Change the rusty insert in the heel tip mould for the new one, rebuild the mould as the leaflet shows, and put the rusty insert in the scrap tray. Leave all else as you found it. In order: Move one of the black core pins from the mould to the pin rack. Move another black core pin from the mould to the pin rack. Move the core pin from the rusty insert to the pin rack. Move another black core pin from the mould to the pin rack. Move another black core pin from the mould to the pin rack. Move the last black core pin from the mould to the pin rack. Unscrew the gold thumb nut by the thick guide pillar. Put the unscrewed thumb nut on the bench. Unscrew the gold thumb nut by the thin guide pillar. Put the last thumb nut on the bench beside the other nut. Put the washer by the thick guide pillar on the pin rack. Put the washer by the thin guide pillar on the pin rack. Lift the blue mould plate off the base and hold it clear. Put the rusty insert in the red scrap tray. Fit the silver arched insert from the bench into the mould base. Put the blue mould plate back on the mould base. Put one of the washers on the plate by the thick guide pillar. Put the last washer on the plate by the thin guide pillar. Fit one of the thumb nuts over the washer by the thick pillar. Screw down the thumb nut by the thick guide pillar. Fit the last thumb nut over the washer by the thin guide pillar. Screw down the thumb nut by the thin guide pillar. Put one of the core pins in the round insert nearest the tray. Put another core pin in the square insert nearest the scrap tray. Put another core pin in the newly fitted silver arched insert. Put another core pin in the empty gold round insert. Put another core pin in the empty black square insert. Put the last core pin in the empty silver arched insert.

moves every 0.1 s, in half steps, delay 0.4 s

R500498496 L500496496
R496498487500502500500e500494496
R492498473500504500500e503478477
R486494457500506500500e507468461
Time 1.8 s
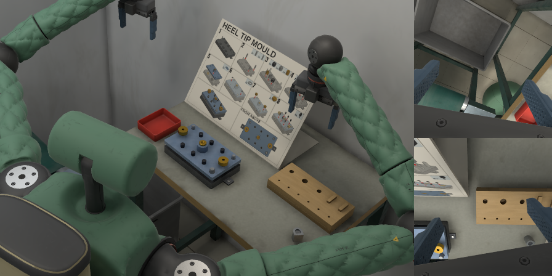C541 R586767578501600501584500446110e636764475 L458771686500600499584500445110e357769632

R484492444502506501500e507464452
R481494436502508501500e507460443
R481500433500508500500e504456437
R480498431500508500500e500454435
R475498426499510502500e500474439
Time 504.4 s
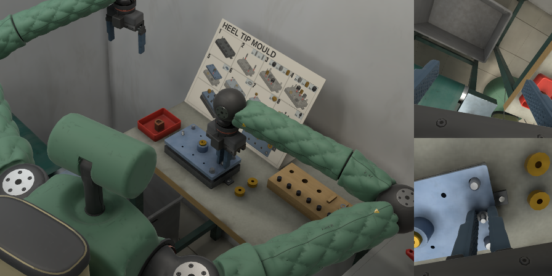C541 R528805569501600501569500427027e629765495 L451772667500600500584500445110e340761624

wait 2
R499490497 Le506494505
R500482496
R503472495
R510466489
R535464480
R562476467
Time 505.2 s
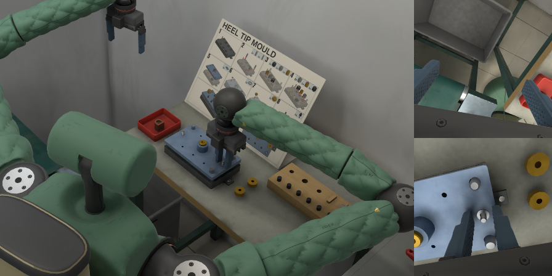C541 R528803569501600501569500427025e629762495 L451772667500600500584500445110e340760624

R578488464
R584492465
R586498466
R583500462e523514413
R580500463
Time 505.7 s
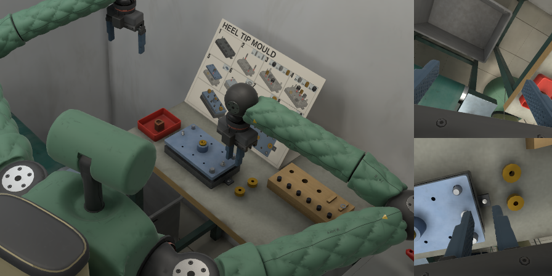C541 R537797564500600501569500427025e633761487 L451772667500600500584500445110e340760624

R579498465
R580498463
R583498462
R585496463e505508421
R583494467
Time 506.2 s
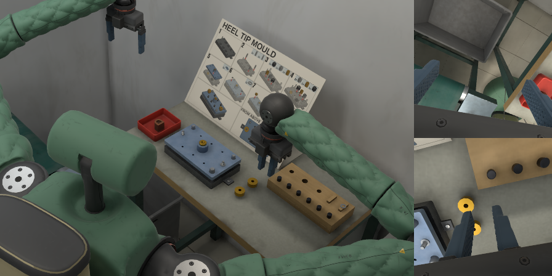C541 R559797555500600501569501427025e639765462 L451772667500600500584500445110e340761623

R585496467
R584498469
R585502463
R584502460e496508435
R581504461
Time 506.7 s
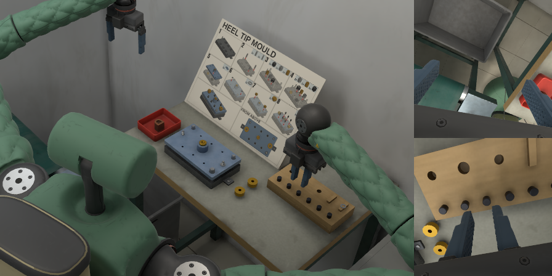C541 R583796545500600501569501427025e641768436 L451772667500600500584500445110e340761624

R572508465
R551522477
R531528489
R512526495
R502516496
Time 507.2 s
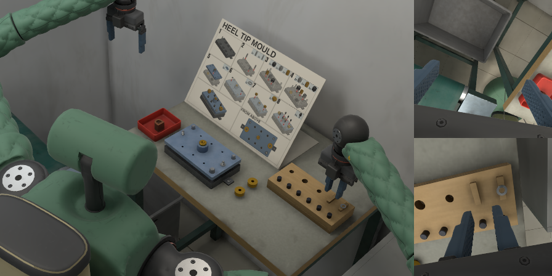C541 R603798536500600501569501427025e640770420 L451772667500600500584500445110e340760623

R498506499
R498500499
hold
hold
R499500497500500500503
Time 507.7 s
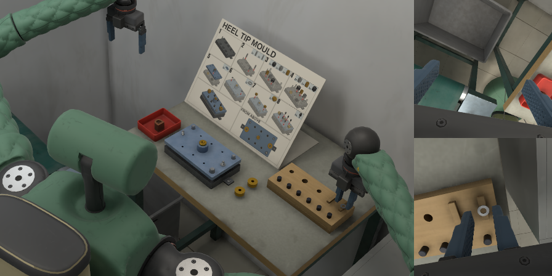C541 R609804534500600501569500427025e639773413 L451772667500600500584500445110e340760623

R499502497
R501506498
R501508498501500498497
R500506500
R500504500500500500497
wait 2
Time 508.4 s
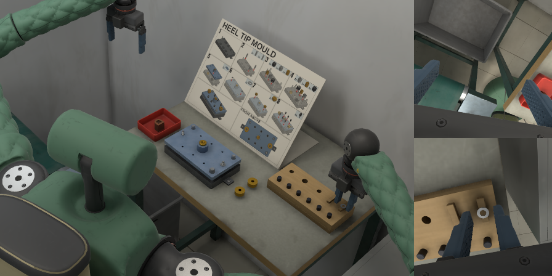C541 R610805534501600501569500427028e639773413 L451772667500600500584500445110e340760623

hold
hold
R499496497500500500503
hold
R500498500500500500497
hold
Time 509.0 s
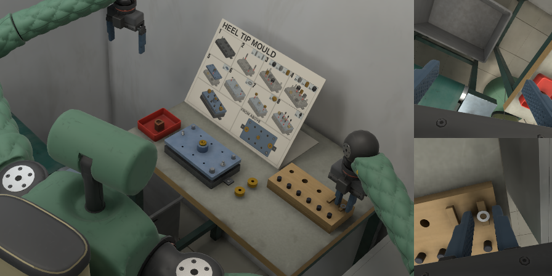C541 R610807534501600501569500427025e639774413 L451772667500600500584500445110e340760623

R498498499500500500497
R499496497500500500497
R499496497500500500497
hold
R498498499500500500497
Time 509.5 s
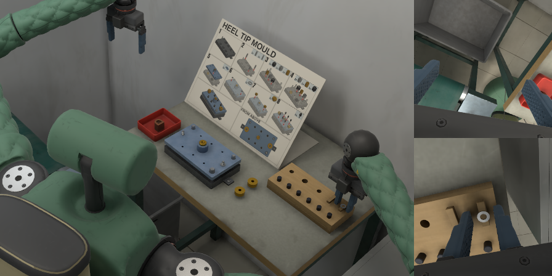C541 R610807534501600501569500427025e639774413 L451772667500600500584500445110e340760623

hold
R498498499501500498497
hold
R499496497500500500497
hold
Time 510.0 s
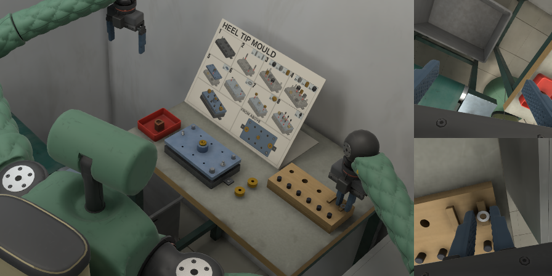C541 R610807534501600501569500427019e639774413 L451772667500600500584500445110e340760623

R499498497500500500497
hold
hold
hold
hold
hold
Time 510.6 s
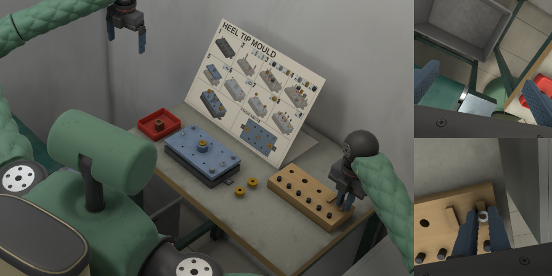C541 R610807534501600501569500427014e639774413 L451772667500600500584500445110e340760623

R501492498
R501484498
R499474497
R496466498
R493454501
R486450506
R465462520
R442482533e510490564
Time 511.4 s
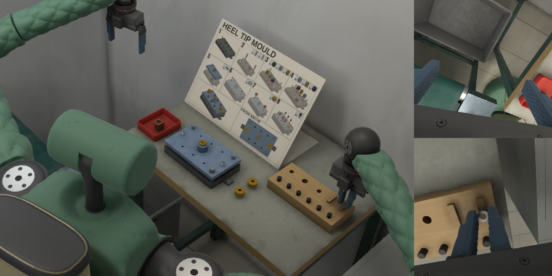C541 R610802534501600501569500427014e639773414 L451772667500600500584500445110e340760623

R426492543
R422492545
R425494544
R428494543e502492582
R424496542
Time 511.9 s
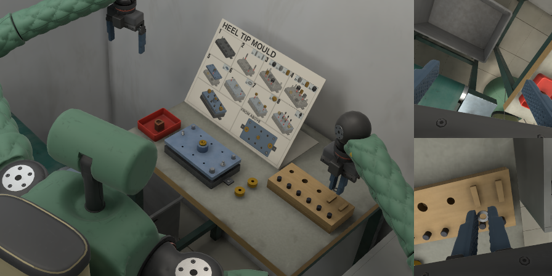C541 R601795539501600501569500427014e641771422 L451772667500600500584500445110e340760623

R424494537
R423494539 L499494497500500500500
R426496538
R425496540e489492587
R425496540
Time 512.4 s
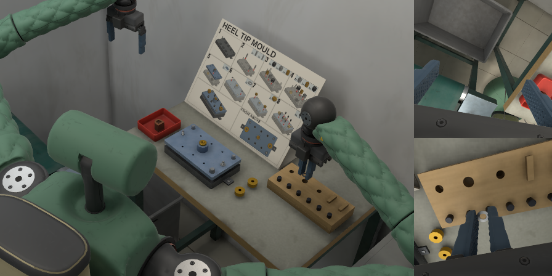C541 R579794553501600500569499427014e641768447 L451772667500600500584500445110e340760623

R421496542
R422498545
R422500545
R422500541e472494589
R422500536
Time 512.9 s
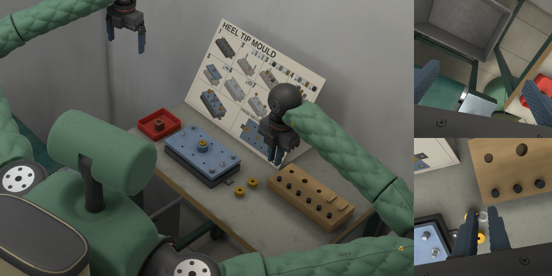C541 R561793563501600500569499427014e639765465 L451772667500600500584500445110e340761623

R422498536
R429500537
R429498542e461494579
R428498543
R426500543502500501500
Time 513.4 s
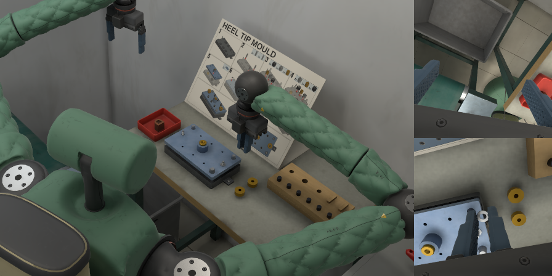C541 R538794576501600500569499427014e630763494 L451772667500600500584500445110e340760623

R426500543
R426500543
R427498541
R430498538 L502496496
R439502531e452498556
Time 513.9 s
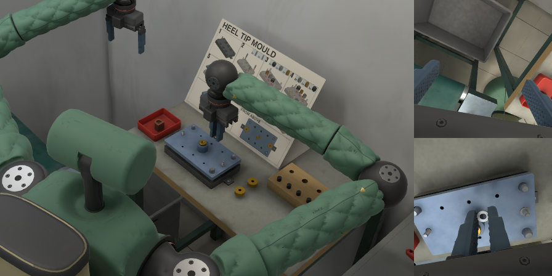C541 R521795587501600500569500427014e621760510 L451772667500600500584500445110e340760623

R449510528
R466516518
R480520508
R491516500
R497510496
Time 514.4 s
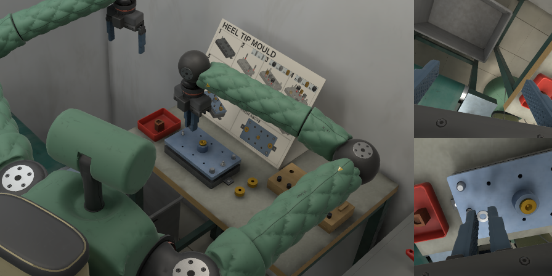C541 R503795597501600501569500427014e608759528 L451772667500600500584500445110e340760624

R500504496
hold
hold
hold
hold
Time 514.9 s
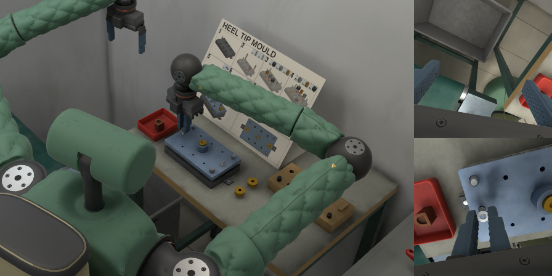C541 R499800599501600501569500427014e604761532 L451772667500600500584500445110e340760624

hold
hold
R502496496
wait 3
R498502499
R496504500
hold
hold
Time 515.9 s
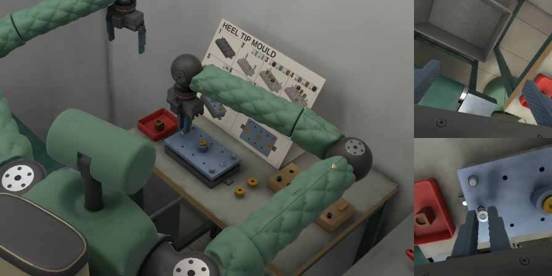C541 R499800599501600501569500427014e604761532 L451772667500600500584500445110e340760624

R501498498
hold
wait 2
R502500496
hold
R501500498
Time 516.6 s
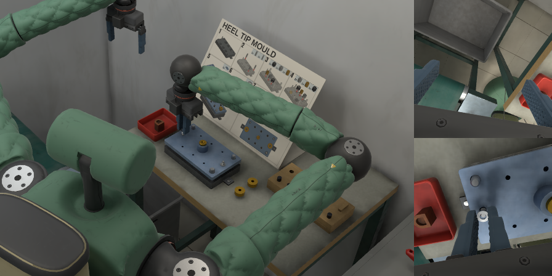C541 R498801600501600501569500427014e604762533 L451772667500600500584500445110e340760624

R499500497
R499502497
hold
R501500498
R502502496
R502504496
